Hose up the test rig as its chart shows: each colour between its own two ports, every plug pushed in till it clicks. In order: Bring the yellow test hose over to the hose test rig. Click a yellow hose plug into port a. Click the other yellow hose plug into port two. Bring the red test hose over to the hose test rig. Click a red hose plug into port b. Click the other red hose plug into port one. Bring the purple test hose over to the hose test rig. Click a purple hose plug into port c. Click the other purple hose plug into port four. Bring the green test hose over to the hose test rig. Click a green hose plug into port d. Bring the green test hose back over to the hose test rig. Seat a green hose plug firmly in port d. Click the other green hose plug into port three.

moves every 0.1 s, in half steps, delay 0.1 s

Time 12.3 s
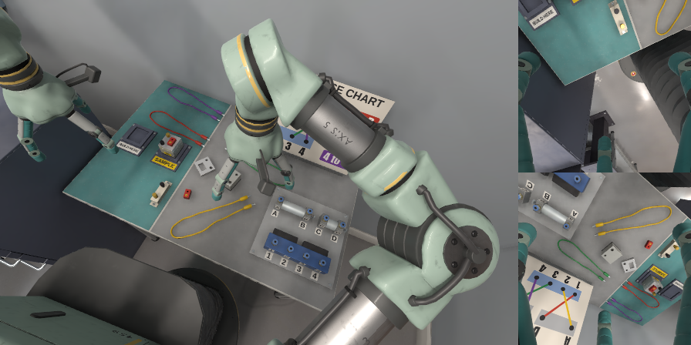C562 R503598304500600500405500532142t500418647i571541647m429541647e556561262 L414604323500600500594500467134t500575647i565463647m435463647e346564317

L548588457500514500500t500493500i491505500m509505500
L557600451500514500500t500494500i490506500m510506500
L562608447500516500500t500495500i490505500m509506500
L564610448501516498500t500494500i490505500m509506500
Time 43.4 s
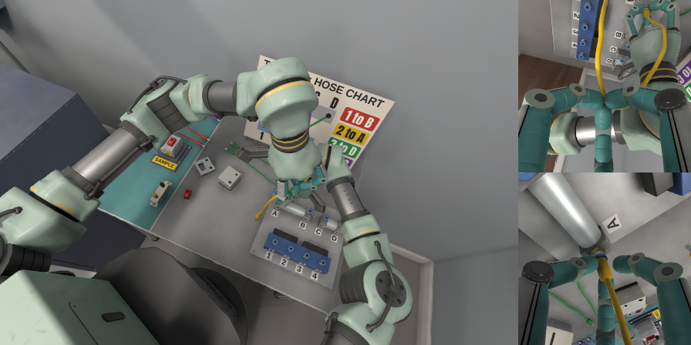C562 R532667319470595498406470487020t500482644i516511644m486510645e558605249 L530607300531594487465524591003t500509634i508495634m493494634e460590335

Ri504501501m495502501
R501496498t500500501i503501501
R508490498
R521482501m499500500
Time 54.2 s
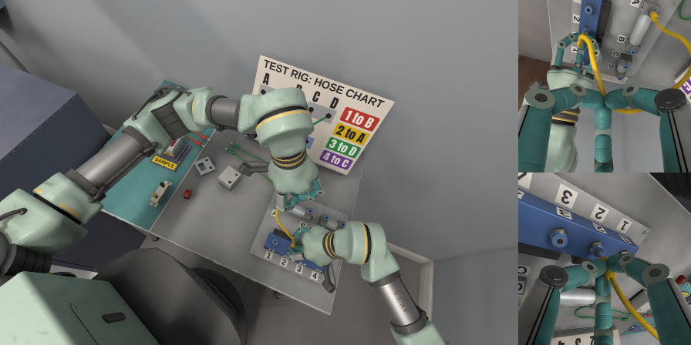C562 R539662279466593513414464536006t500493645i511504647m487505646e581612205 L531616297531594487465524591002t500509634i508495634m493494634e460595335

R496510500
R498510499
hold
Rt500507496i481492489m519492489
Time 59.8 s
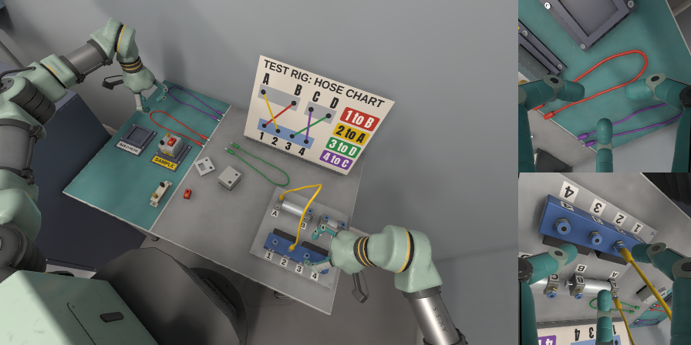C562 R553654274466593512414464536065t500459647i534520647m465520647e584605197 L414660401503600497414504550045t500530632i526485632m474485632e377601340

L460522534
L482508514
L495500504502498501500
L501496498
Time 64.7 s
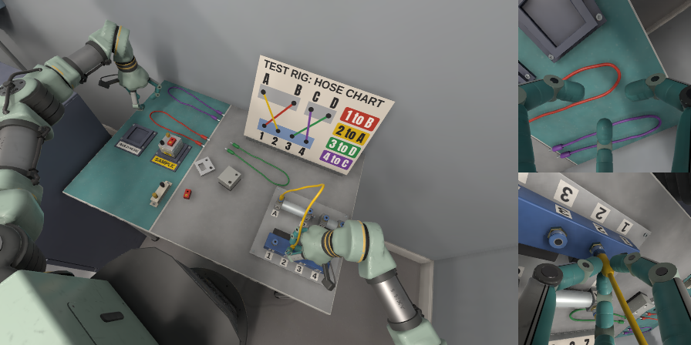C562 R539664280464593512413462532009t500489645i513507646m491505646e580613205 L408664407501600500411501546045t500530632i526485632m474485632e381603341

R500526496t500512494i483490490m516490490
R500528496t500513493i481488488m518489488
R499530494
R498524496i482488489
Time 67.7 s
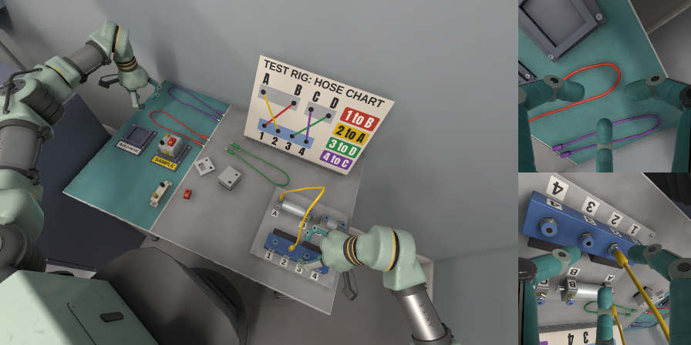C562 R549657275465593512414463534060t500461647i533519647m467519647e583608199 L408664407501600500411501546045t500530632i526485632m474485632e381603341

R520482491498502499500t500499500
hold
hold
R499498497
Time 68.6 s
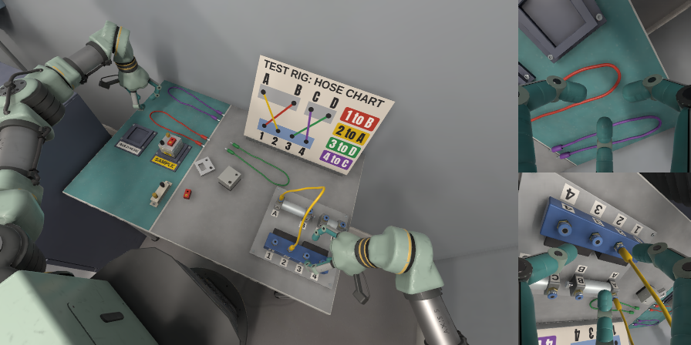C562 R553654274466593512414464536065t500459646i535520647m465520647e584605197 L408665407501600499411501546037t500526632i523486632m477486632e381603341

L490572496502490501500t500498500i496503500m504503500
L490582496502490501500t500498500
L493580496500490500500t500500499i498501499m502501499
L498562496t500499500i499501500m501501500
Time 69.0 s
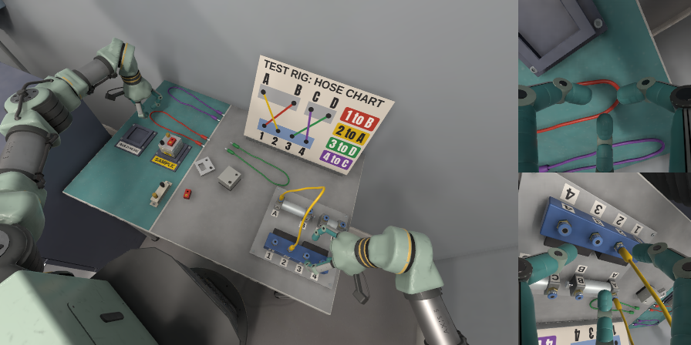C562 R553654274466593512414464536065t500459646i535520647m465520647e584605197 L406678407500600500409500541029t500522632i519489632m481489632e382609341

L500546496i498501499m503501499
L499526497i500500501m501500501
L499512497t500499499i498501499m503501499
L499502497t500499500i500500501m499500501
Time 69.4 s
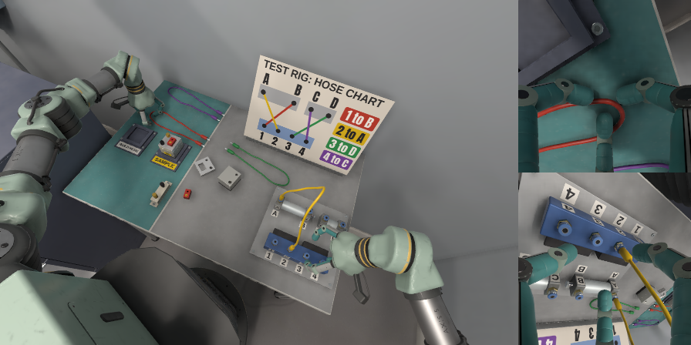C562 R553654274466593512414464536065t500459646i535520647m465520647e584605197 L406687407500600500408500539026t500521632i518489632m482489632e385614341

Lt500500501
hold
Lt500496501i496502501m503502501
hold
Lt500495500m504503500
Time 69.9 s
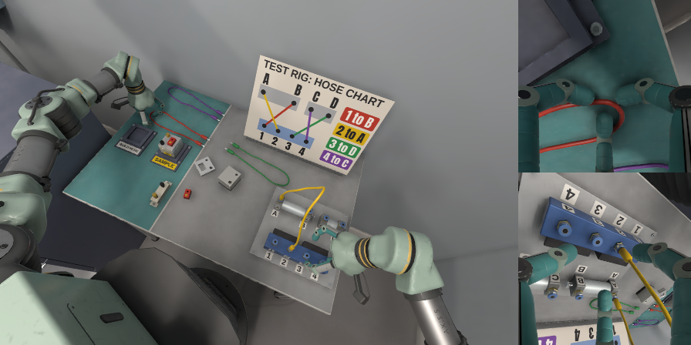C562 R553654273466593512414464536065t500459646i535520647m465520647e584605197 L406687407500600500408500539023t500519633i517490633m483490633e385614341

Lt500496500i496503500m504503500
Lt500496500i495503500m504503500
R499498497 Lt500496500m504502500
Lt500496500i495502500m505502500
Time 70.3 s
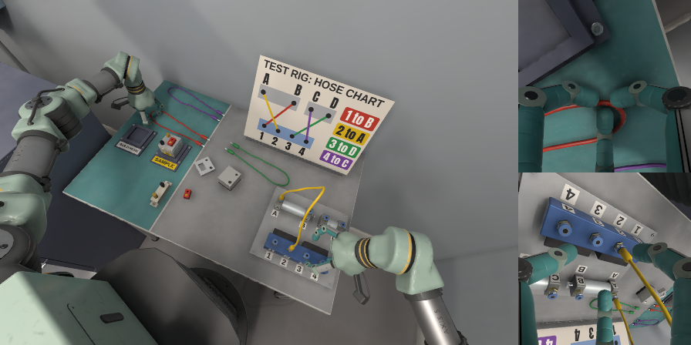C562 R553654273466593512414464536065t500459646i535520647m465520647e584605197 L406687407500600500408500539013t500514633i513493633m488493633e385614341

Lt500496500i495502500m505502500
Lt500496500i496502500m504502500
L499498497t500496500i495503500m504503500
L499494497t500495500m505503500
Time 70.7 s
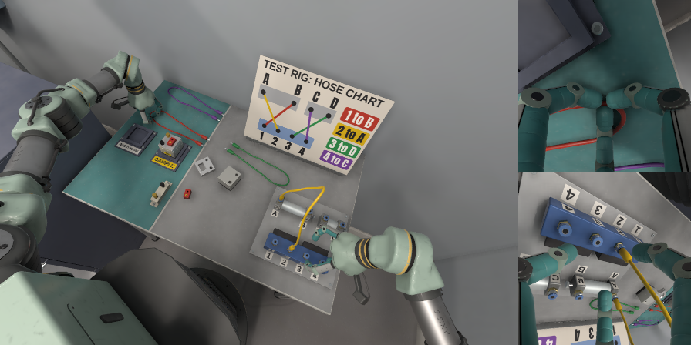C562 R553654273466593512414464536065t500459646i535520647m465520647e584605197 L406687407500600500408500539006t500511633i510494633m491495633e385614341

L499488497t500494499i497502499m506503499
L499480497t500498499m503501498
L498468496t500495496i493504495m506503495
L499462494t500493495i490505493m509505493
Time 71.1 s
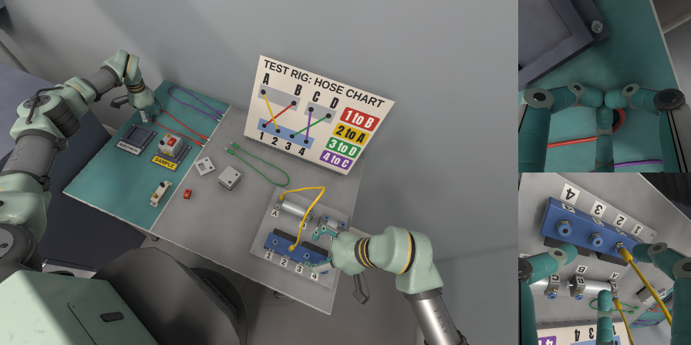C562 R553654274466593512414464536065t500459646i535520647m465520647e584605197 L406685407500600500408500539004t500509635i510495635m491495635e385613341

L499466494t500492494i489506492m511506492
L500474496
hold
hold
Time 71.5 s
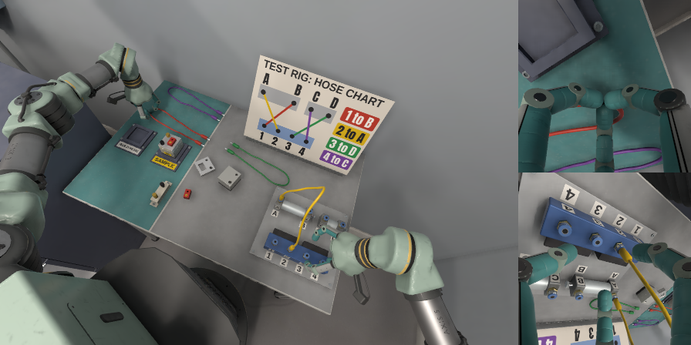C562 R553654273466593512414464536065t500459646i535520647m465520647e584605197 L406680407500600500408500539003t500509634i509495634m492495635e383611341

hold
hold
R510490504502498501500 L504484493
R523482512502494504500 L507468493503500499500
R550468529503488507500 L514440490506500499500
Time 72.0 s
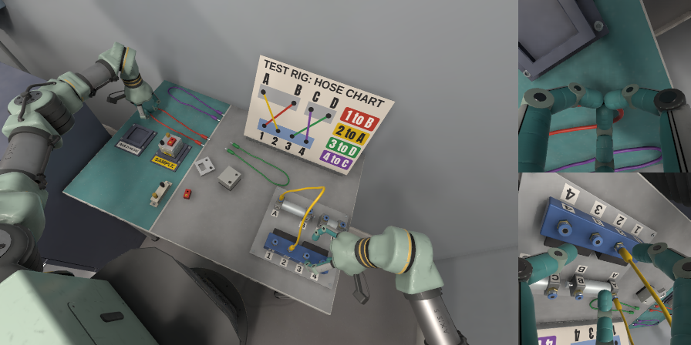C562 R553654274466593512414464535065t500459646i535520647m465520647e584605197 L406680407500600500408500539003t500509634i509495634m492495635e382610341

R572458543504484509500 L520418487507500497500
R586448554504480512500 L527402484507500497500
R591444557504480512500 L532398480507500497500
R586446554504480512500 L535404477507500497500
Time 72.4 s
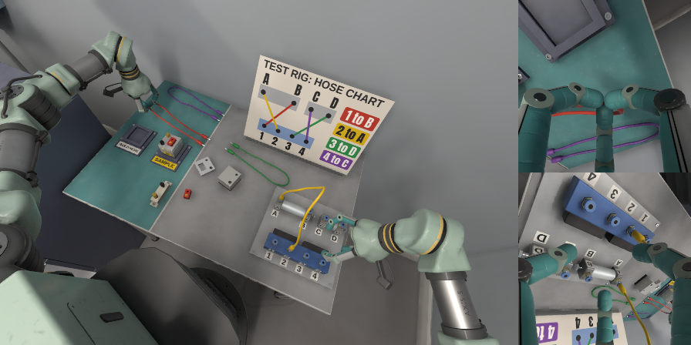C562 R564647281460591510413458527065t500459646i535520647m465520647e583599204 L409667405501600503408500539003t500509634i509495634m492495635e377605340

R574452544505484510500 L535414477507500497500
R563458535506486509500 L538422477507500497500
R555464530506488506500 L544422476506500499500
R546470524504490505500 L560414469507500497500
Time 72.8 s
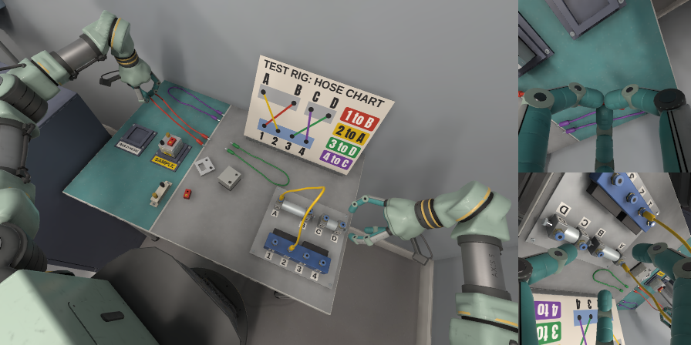C562 R578639290452587508414451516065t500459646i535520647m465520647e579590220 L416651402503600508408500539003t500508634i509495634m492495635e374599339

R533476519502494504500 L577406464507500497500
R516486508502496501500 L588406458507500497500
R504492500 L593412454507500497500
L600424447508500495500
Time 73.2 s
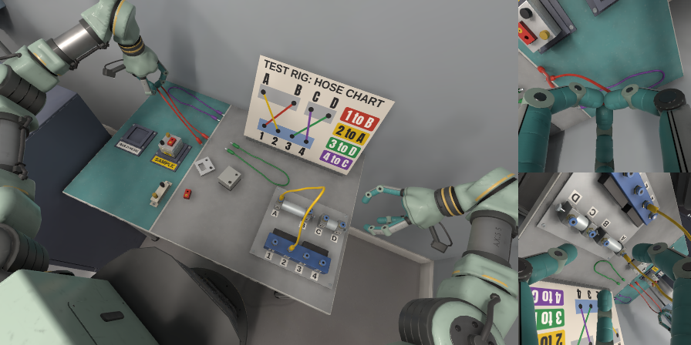C562 R585634295448585507415448511065t500459646i535520647m465520647e570586236 L428636397504599512408499539003t500508634i509496634m492495634e377594341

L603434445509500496500
L601450448508500498500
Re495502508 L590462455507502497500e559476516
L566472466e543474511
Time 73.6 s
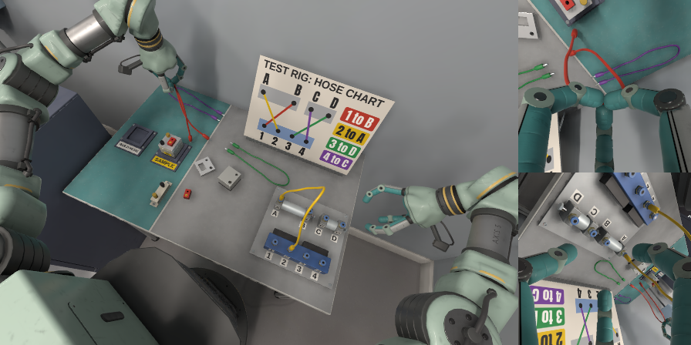C562 R586634295449586507415448511065t500459646i535520647m465520647e569585237 L447624388506598518408499539003t500508633i510496634m492495634e386590344

L541472476
L520468487501500498500
L510462492
L504456493
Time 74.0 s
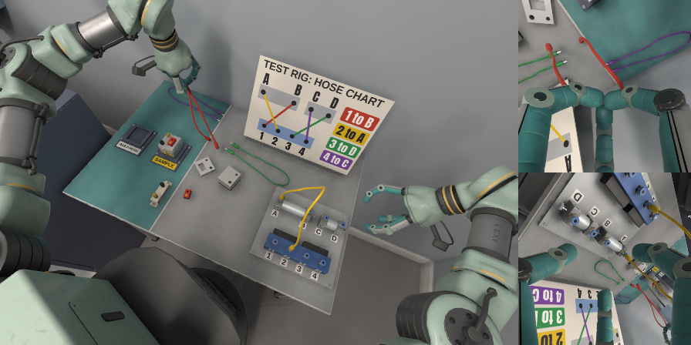C562 R586634295449586507415448511065t500459646i535520647m465520647e569585237 L456619384507598519408499539003t500508633i510496635m492495634e391586345

L505452489500502500500
L510446480500504500500e517458499
L516444470499506502500
L521442459499508502500
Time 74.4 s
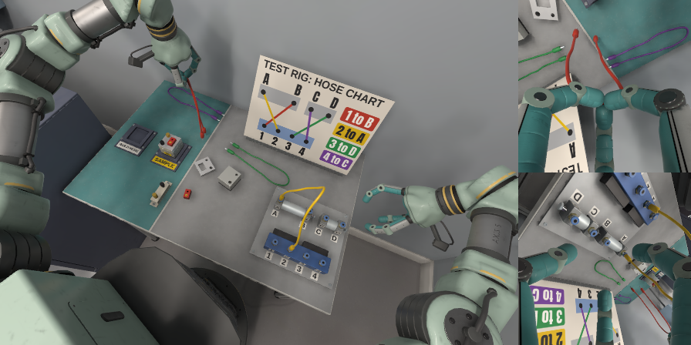C562 R586634295449586507415448511065t500459646i535520647m465520647e569585237 L457611383508598519408499540003t500508633i510496635m492495634e393580345

L527444449497512501500e519456496
L535448437498514499500e525458497
L541454427498516499500
L544464414497520501500
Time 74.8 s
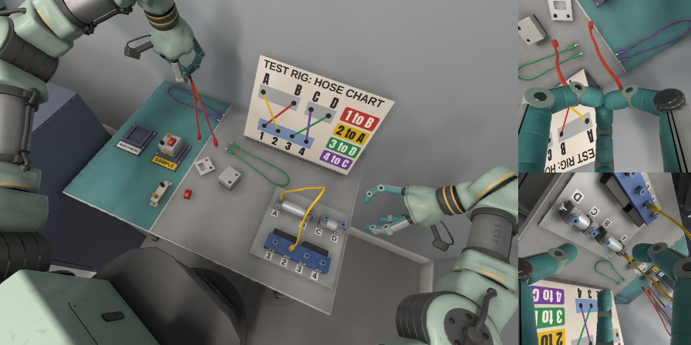C562 R586634295449586507415448511065t500459646i535520647m465520647e569585237 L462602375509598518411499546003t500508633i510496634m492495634e395572344

L548474405497522501500
L553482396497524501500
L555488393496524500500
L555492390496524500500
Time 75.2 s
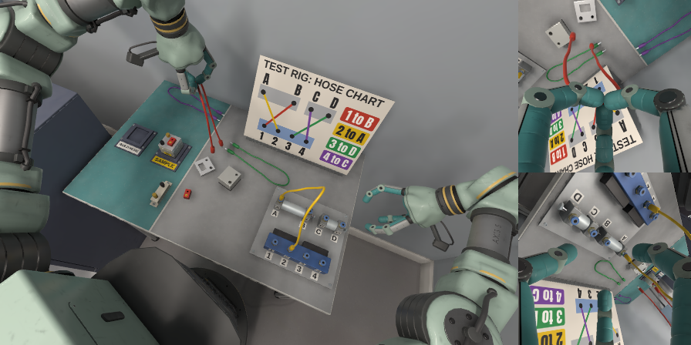C562 R586634295449586507415448511065t500459646i535520647m465520647e569585237 L471597359510598516418500557003t500508633i510496634m492495634e401568344

L555492390497524498500
L556492389498526499500
L557490387498526499500
L557492387497526498500
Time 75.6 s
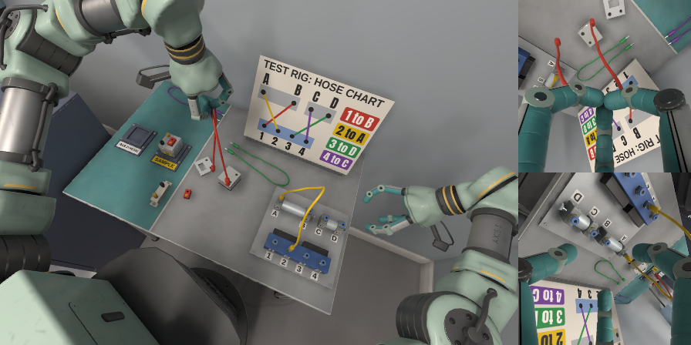C562 R586634295449586507415448511065t500459646i535520647m465520647e569585237 L481596339513598512427501569003t500508633i510496634m492495634e411567345

L558492390497524498500
L556492391497524498500
L556490391497526498500
L555488390498526496500
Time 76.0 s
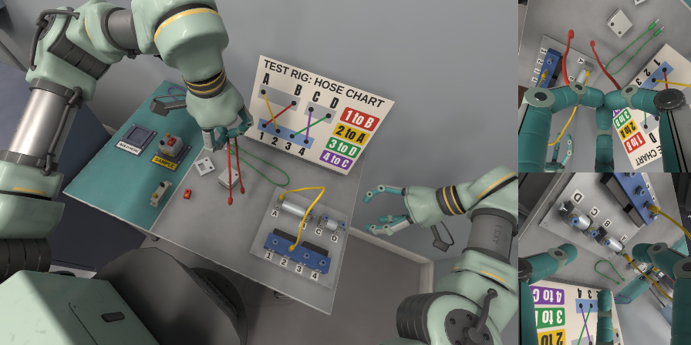C562 R586634295449586507415448511065t500459646i535520647m465520647e569585237 L492595320515598509439502579002t500508634i509497634m492495634e427566343

L553488389499526497500
L554492392499524497500
L554494395499524497500e598504460
L557496399498526496500
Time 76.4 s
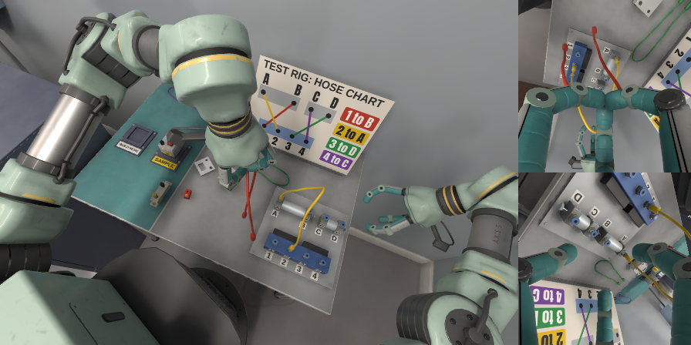C562 R586634295449586507415448511065t500459646i535520647m465520647e569585237 L502593300518598506453503588002t500508634i508497634m492495634e444564338

L562494402498526496500
L569494406498526496500
L574492409499524494500
L577494416500524496500
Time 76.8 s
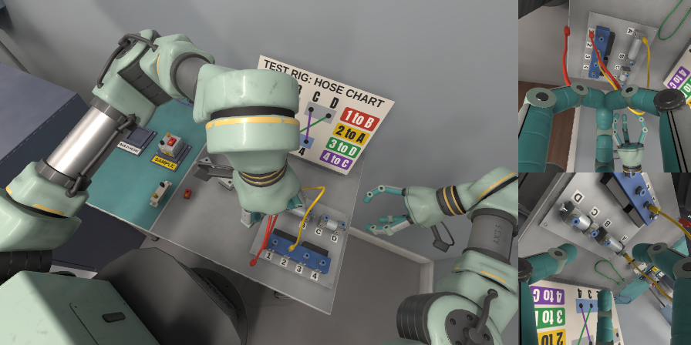C562 R586634295449586507415448511065t500459646i535520647m465520647e569585237 L514593282520598502467505594002t500508634i508497634m492495634e461564329

L580496422500524496500
L584498435500526496500
L589500449500526493500
L592498466500524493500
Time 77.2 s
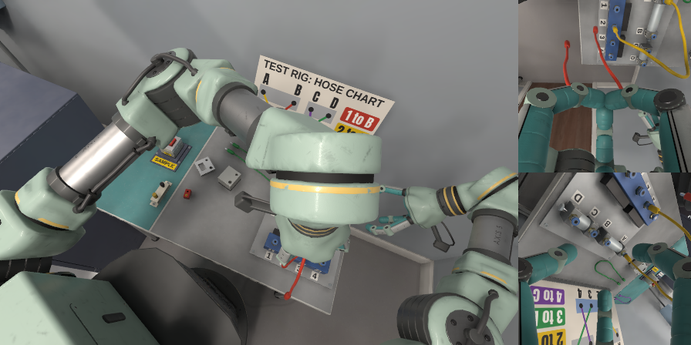C562 R586634295449586507415448511065t500459646i535520647m465520647e569585237 L529592268522598499482505598002t500508634i508497634m492495634e475562317

L592496482500524493500
L590496500500524493500
L584496517500526493500
L572496536503524492500
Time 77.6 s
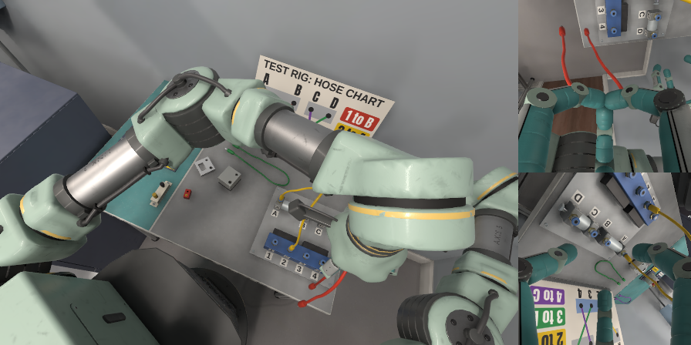C562 R586634295449586507415448511065t500459646i535520647m465520647e569585237 L547592263524597495498505600002t500508634i508497634m491495634e482562308

L558494551503524492500
L543494567503524492500e503510502
L531494571500522493500
L515496552500514496500
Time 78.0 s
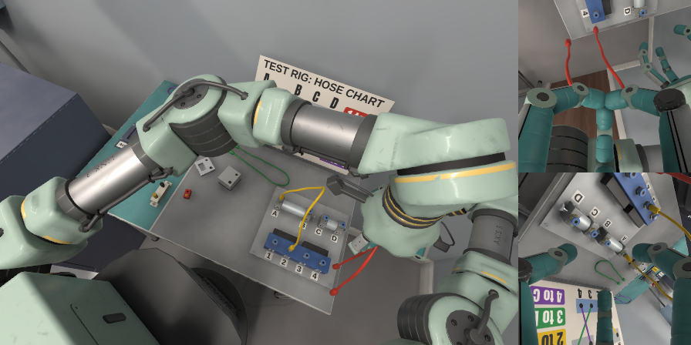C562 R586634295449586507415448511065t500459646i535520647m465520647e569585237 L559592271527596492514504599002t500508634i508498634m491495634e484562305

hold
hold
L495496497501500498500
hold
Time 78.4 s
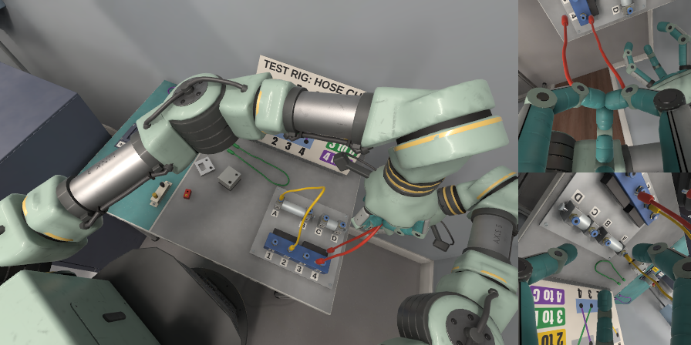C562 R586634295449586507415448511065t500459646i535520647m465520647e569585237 L562592278528596491520504598002t500508634i508498634m491495634e484562306

hold
hold
hold
L494498501
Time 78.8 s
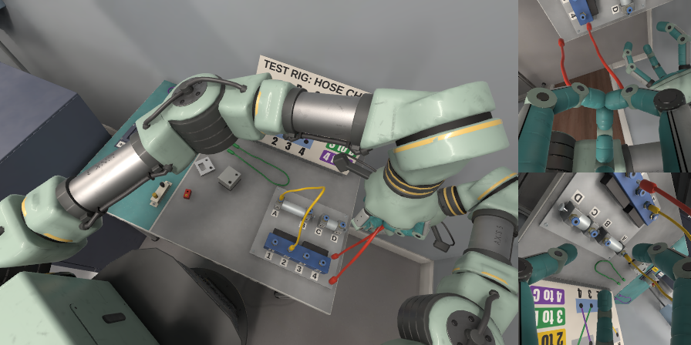C562 R586634295449586507415448511065t500459646i535520647m465520647e569585237 L561592278529595491520503598002t500508634i508498634m491495634e484562306

L493498500
L492500502
hold
hold
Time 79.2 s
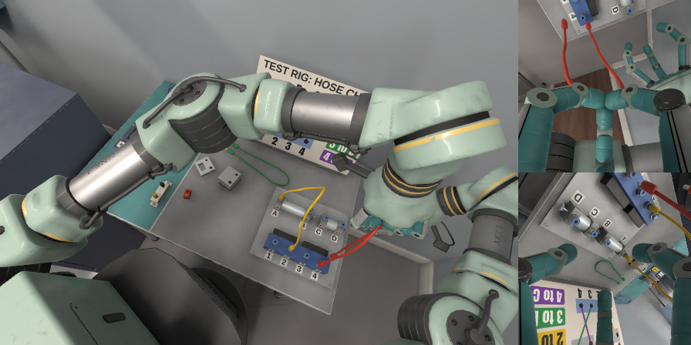C562 R586634295449586507415448511065t500459646i535520647m465520647e569585237 L561592278529595491520503598002t500508634i508498634m491495634e483563307

hold
L499496532501508498500
L501496567500514496500
R484504495 L498498589502518494500
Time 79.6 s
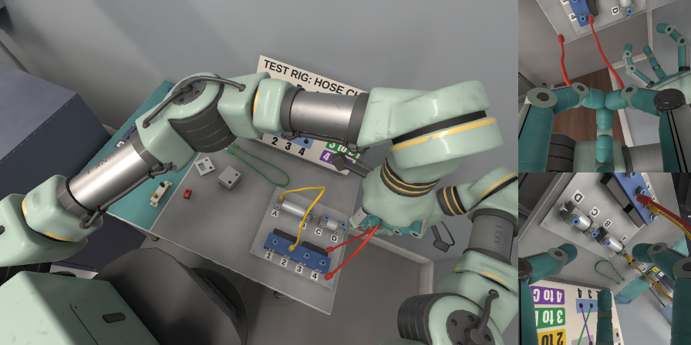C562 R586634295449586507415448511065t500459646i535520647m465520647e569585237 L561592279529595491521503598001t500508634i508498634m491495634e483563307

R475510498 L492500587502518494500
R458520499 L488500575502516494500
R445526501 L482498562502514497500
R439530499 L482496548502512497500
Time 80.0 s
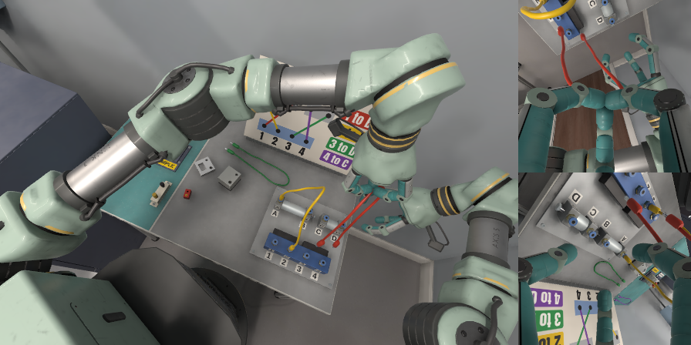C562 R583636295449586507415449511065t500459646i535520647m465520647e572586233 L561592295531594488532501595001t500508634i508498634m491495634e478564314

R441530500 L483496539502508497500
R451524502 L486496526501506498500
R466518502 L488498519
L492496509500502500500
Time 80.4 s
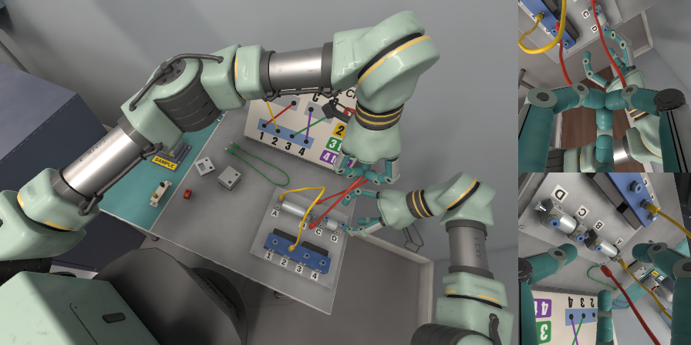C562 R574642295449586507415449511065t500459646i535520647m465520647e576592226 L559592302532594487537500593001t500508634i508498634m491495634e475564318

R491502499
hold
hold
hold
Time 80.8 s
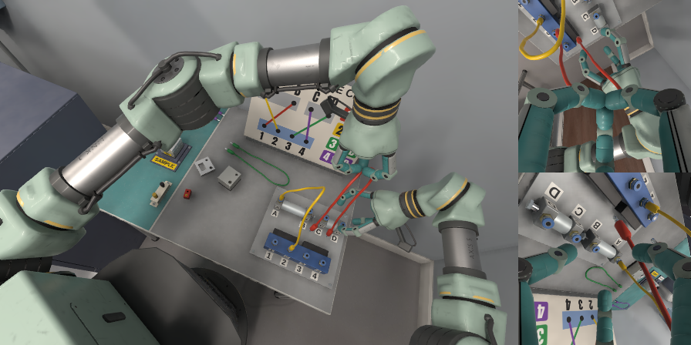C562 R572643296449586507415448511065t500459646i535520647m465520647e576593225 L558592304531594487538500592001t500508634i508498633m491495634e474564318

hold
R491496499
hold
L497498498
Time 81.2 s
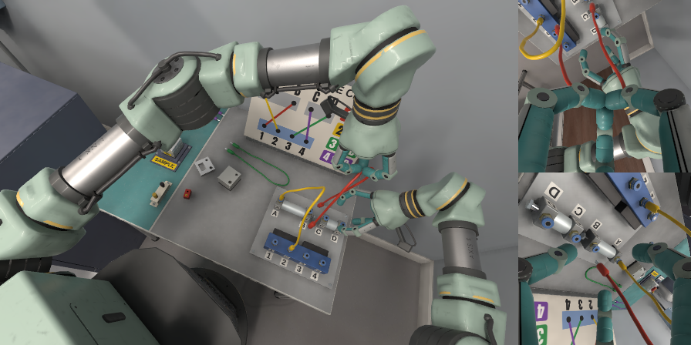C562 R572643296449586507415448511065t500459646i535520647m465520647e576593225 L558592304531594487538500592001t500508634i508498633m491495634e474564318

hold
R496498500
hold
hold
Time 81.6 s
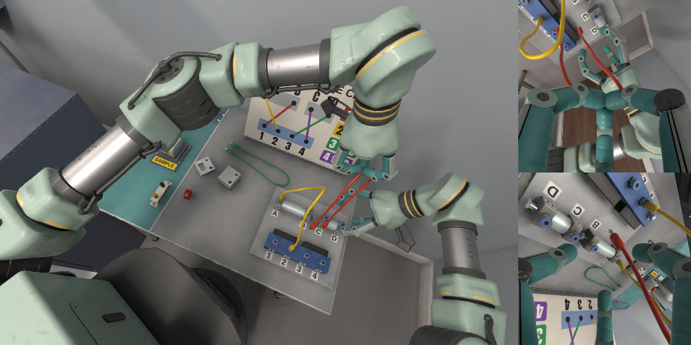C562 R571643296449586507415448511065t500459646i535520647m465520647e576593225 L558592304531594487538500592001t500508634i508498633m491495634e475564318

hold
hold
hold
hold
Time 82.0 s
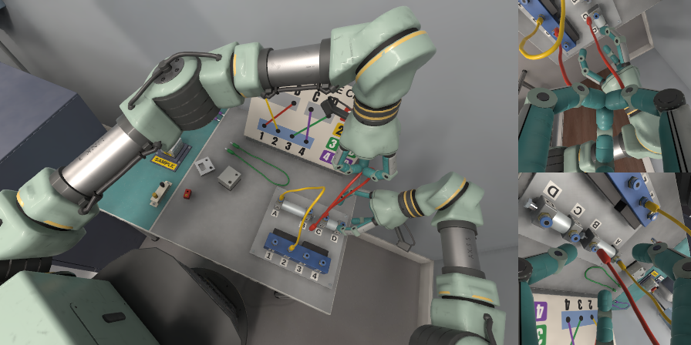C562 R571643296449586507415448511065t500459646i535520647m465520647e576593225 L558592304531594487538500592001t500508634i508498633m491495634e475564318

hold
hold
hold
R486500503t500501500i498499500m501499500
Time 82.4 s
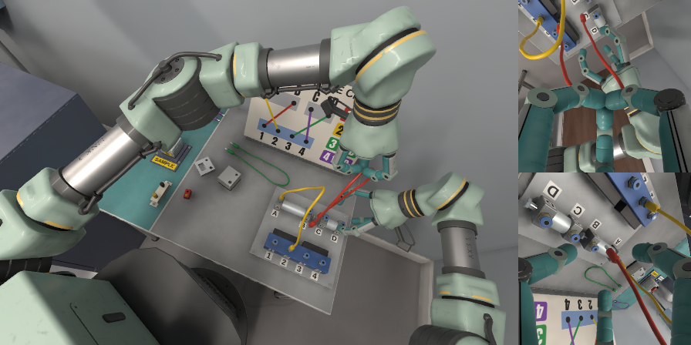C562 R571643296449586507415448511065t500459646i535520647m465520647e576593225 L558592304531594487538500592001t500508634i508498633m491495634e475564318

R474506507t500505499i493496498m506496499
R460516515t500503500i497498500m503498500
R452526517t500503499i496497499m504498499
R450536516t500508499i491494498m510495498
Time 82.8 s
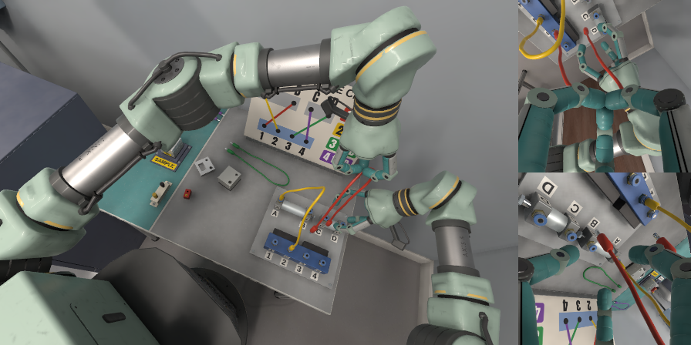C562 R568645297449586507415448511057t500463646i531518646m468518646e576595226 L558592303531594487538500592001t500508634i508498633m491495634e475564318

R457540508t500501500i498499500m502499500
R469532504t500505500i494497499m507496499
R480522502t500497501i505503501m495503501
R488510500i505503501
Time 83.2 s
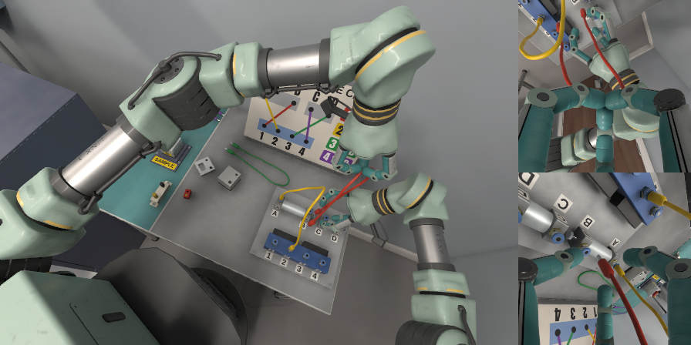C562 R561652300449586507415448511048t500466646i527515645m473516645e575600227 L558592304531594487538500592001t500508634i508498633m491495634e475564318

hold
hold
Rt500503500i497498500m503498500
Ri496498499
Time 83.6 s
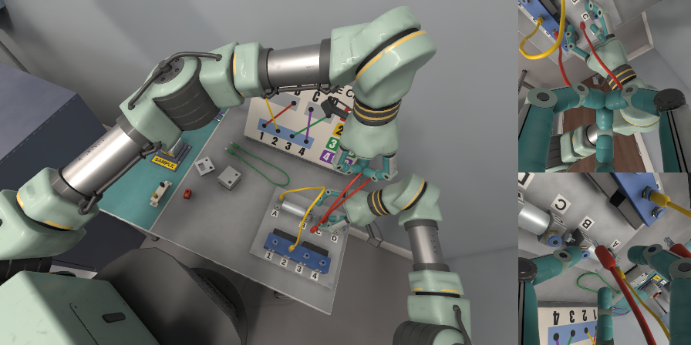C562 R560654300449586507415448511055t500465646i531518646m469518646e575601226 L558592303531594487538500592001t500508634i508498633m491495634e475564318

Ri498499500m502499500
Rt500503499i496498499m503498499
Rt500508498i490494497m509495497
Rt500501500i498499500m502499500
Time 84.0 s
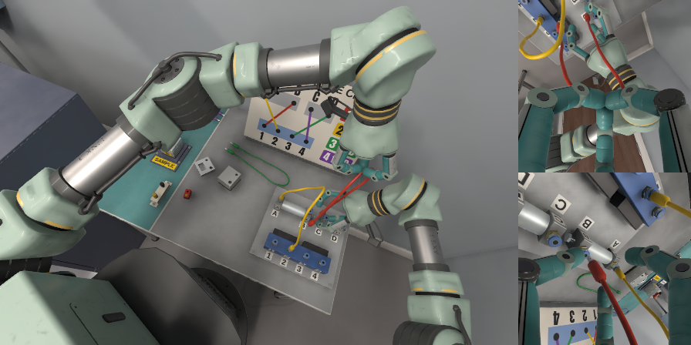C562 R560654300449586507415448511049t500468646i528516646m472516646e575601226 L558592304531594487538500592001t500508634i508498633m491495634e475564318

Rt500504499i495497499m506497499
Rt500497501i503502502m497502502
Rt500503500i496498500m503498500
Rt500500502i502501502m498501502
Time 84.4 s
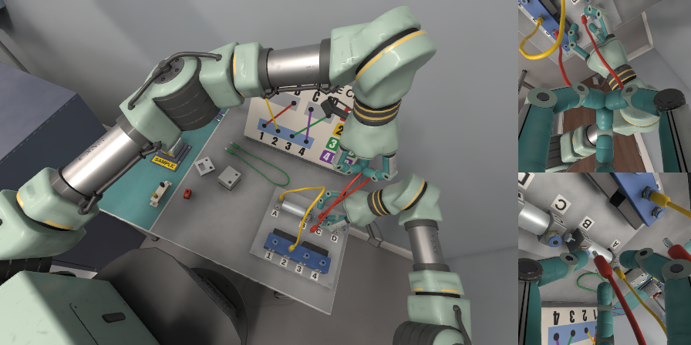C562 R560653300449586507415448511038t500472645i523513645m477513645e575601226 L558592304531594487538500592001t500508634i508498633m491495634e475564318

Rt500502500i496498499m504498499
Rt500499501i502501501m499501501
Rt500503500i499499500m502499500
Rt500503499i498499499m502498499
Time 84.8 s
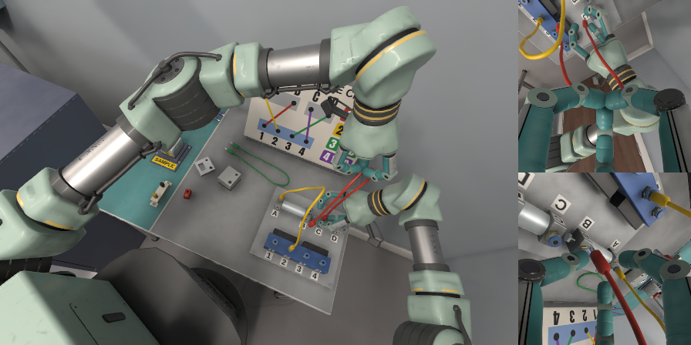C562 R560653300449586507415448511036t500473646i522513646m478513646e575601226 L558592304531594487538500592001t500508634i508498633m491495634e475564318

Rt500503500i499499500m501499500
Rt500504499i495497499m504497499
Rt500500501i500500501m500500501
Rt500503499i496497499m504497499
